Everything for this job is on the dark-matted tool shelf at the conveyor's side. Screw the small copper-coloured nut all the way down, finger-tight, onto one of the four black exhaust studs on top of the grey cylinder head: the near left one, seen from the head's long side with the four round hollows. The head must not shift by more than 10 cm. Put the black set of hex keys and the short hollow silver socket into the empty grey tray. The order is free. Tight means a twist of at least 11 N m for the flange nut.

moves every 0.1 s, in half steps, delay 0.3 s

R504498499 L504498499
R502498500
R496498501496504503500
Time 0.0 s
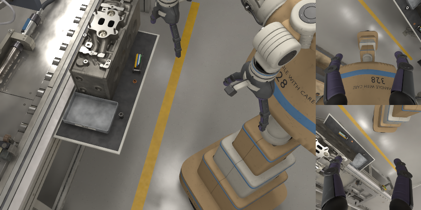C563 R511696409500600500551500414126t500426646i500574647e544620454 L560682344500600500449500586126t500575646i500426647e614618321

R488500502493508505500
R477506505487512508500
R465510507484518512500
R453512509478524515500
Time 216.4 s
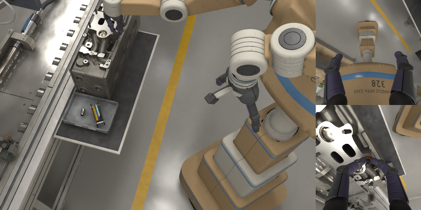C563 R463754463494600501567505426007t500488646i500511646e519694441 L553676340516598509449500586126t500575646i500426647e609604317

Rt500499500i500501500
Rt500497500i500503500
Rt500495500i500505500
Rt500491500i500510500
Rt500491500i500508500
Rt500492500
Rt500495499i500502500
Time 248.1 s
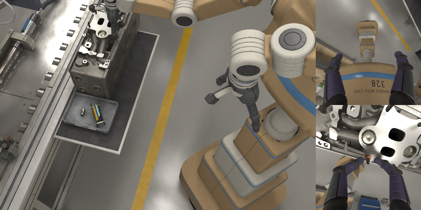C563 R462754463496600501497499600027t500479646i500522647e529707447 L554676340516598509449500586126t500575646i500426647e609605317

Ri500496499
hold
Ri500495498
R498488498
R498484498
Ri500497499
R506496501i500501501
R506500503i500502501
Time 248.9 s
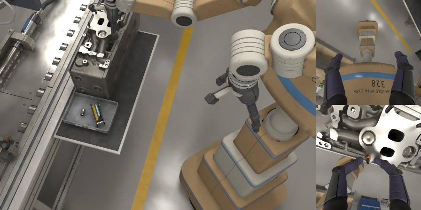C563 R462753463495600501497499600023t500479646i500518646e529707447 L553676340516598509449500586126t500575646i500426647e609605317

R506502501
R504502499
Ri500501500
hold
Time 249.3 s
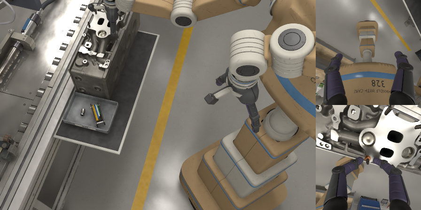C563 R462754464495600501497499600024t500479646i500519646e529707447 L554676340516598509449500586126t500575646i500426647e609604317

hold
hold
Rt500505500i500495500
R506494497
Rt500505500
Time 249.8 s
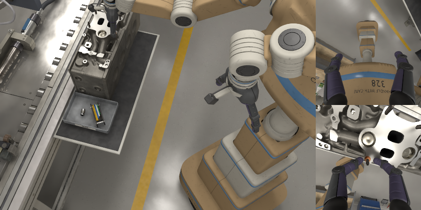C563 R461754464495600501497499600025t500479646i500520646e529707447 L553676340516598509449500586126t500575646i500426647e609604317

Rt500505500i500495500
Rt500505500i500495500
Rt500505500i500495500
Rt500500499i500495500
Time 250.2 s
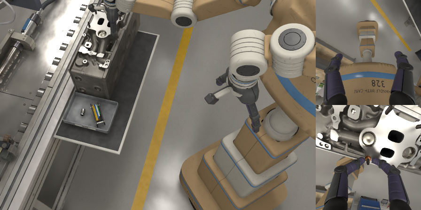C563 R462754463495600501497499600015t500484646i500516647e529707447 L553676340516598509449500586126t500575646i500426647e609604317

Rt500503499i500496499
Rt500508496i500489495
R504498499500508500500t500514494i500483491
R504500499500516500500t500515494i500482491
R504498499498526502500
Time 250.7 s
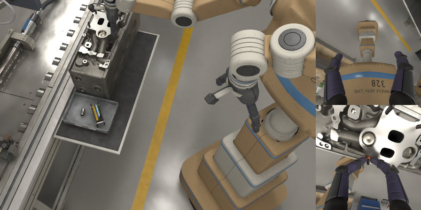C563 R462754463495600501497499600008t500487646i500511647e529707447 L553676340516598509449500586126t500575646i500426647e609604317

R504498499498534502500
R504498501498538500500
R504498501498542500500
R504500499498542500500
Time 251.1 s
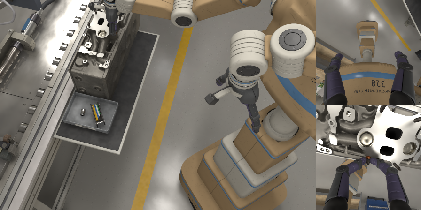C563 R462754463495600501515500599007t500488646i500511646e529707447 L554676340516598509449500586126t500575646i500426647e609604317

R502500500498540500500
R500500502500526500500
Rt500507497i500491497
R500504502
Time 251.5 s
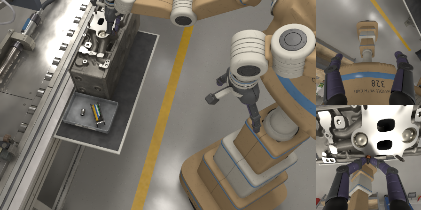C563 R462754463495600501540501592005t500488646i500510645e528706447 L554676340516598509449500586126t500575646i500426647e609605317

hold
R500500502500500502500t500506498i500492497
R502480502501500506500t500502499i500497499
R506454501503500510500t500499500i500501500
R524436497505502520500t500497500i500504500e535530533
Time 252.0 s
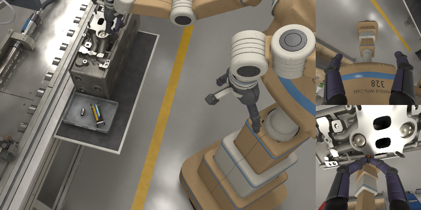C563 R462753463495600501547501588002t500490645i500509645e527705447 L554676340516598509449500586126t500575646i500426647e609605317

R544430486504500528500t500496500i500505500e560554528
R558438484506498529500t500483500i500518501e570566496
R559448488506500527500t500475500i500526501e563562461
R549460491506500525500i500523501e547548443
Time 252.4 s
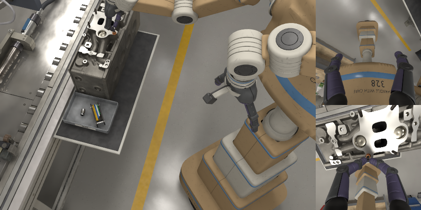C563 R464744463484599504547504588006t500488645i500510645e536712453 L553676341516598509449501586126t500575646i500426647e609604317

R540472494505500520500e533532447
R524484499503502510500t500496500e518516469
hold
hold
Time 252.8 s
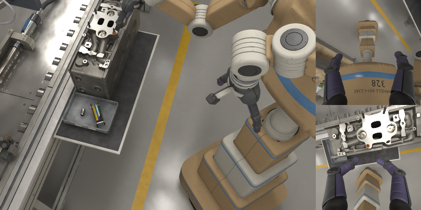C563 R474734460464593508545509589054t500464646i500534646e547723443 L554676340516598509449500586126t500575646i500426647e609605317

R504496499500500500500
hold
hold
hold
